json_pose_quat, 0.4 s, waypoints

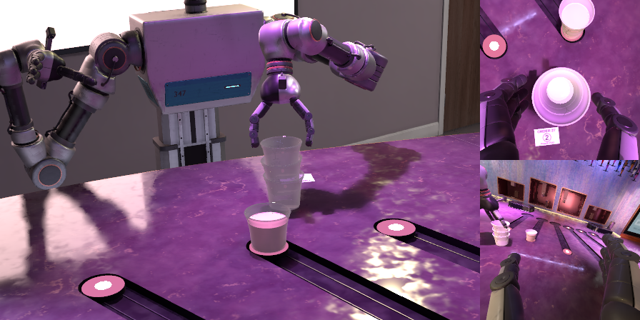R 326 -427 301, 97 21 -7, 22 -92 33, 126, tips 0 -75 145, 23 74 147, 0 74 147, -23 74 147. L 636 5 161, 37 -15 -92, -41 -91 -1, 103, tips 0 62 145, 23 -60 146, 0 -60 146, -23 -60 146. Camera 2099 -623 673, -89 32 -33, 35 93 -5
{"right": {"position": [0.326, -0.427, 0.301], "rotation": [0.043, 0.703, 0.201, 0.681], "gripper": 0.126, "thumb": [0.000, -0.075, 0.145], "index": [0.023, 0.074, 0.147], "middle": [0.000, 0.074, 0.147], "ring": [-0.023, 0.074, 0.147]}, "left": {"position": [0.636, 0.005, 0.161], "rotation": [0.036, 0.957, -0.205, 0.200], "gripper": 0.103, "thumb": [0.000, 0.062, 0.145], "index": [0.023, -0.060, 0.146], "middle": [0.000, -0.060, 0.146], "ring": [-0.023, -0.060, 0.146]}}

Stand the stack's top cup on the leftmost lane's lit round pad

{"right": {"position": [0.326, -0.427, 0.300], "rotation": [0.043, 0.703, 0.200, 0.681]}, "left": {"position": [0.636, 0.005, 0.150], "gripper": 0.092, "thumb": [0.000, 0.057, 0.145], "index": [0.023, -0.052, 0.146], "middle": [0.000, -0.052, 0.146], "ring": [-0.023, -0.052, 0.146]}}
